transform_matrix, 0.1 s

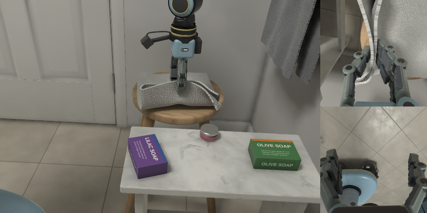R 628 -242 632, -1 0 -100, 0 -100 0, 104. L 153 646 530, 3 -3 -100, -81 59 -4, 6. Camera 645 97 955, -60 58 -56, 68 73 4
right matrix: 1.000 0.001 -0.009 0.628 0.001 -1.000 0.003 -0.242 -0.009 -0.003 -1.000 0.632; gripper: 0.104
left matrix: -0.592 -0.805 0.031 0.153 -0.806 0.591 -0.030 0.646 0.005 -0.043 -0.999 0.530; gripper: 0.006

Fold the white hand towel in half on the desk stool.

right matrix: 1.000 0.001 -0.008 0.628 0.001 -1.000 0.002 -0.242 -0.008 -0.002 -1.000 0.632
left matrix: -0.586 -0.798 0.142 0.138 -0.810 0.575 -0.113 0.657 0.008 -0.181 -0.983 0.541; gripper: 0.000
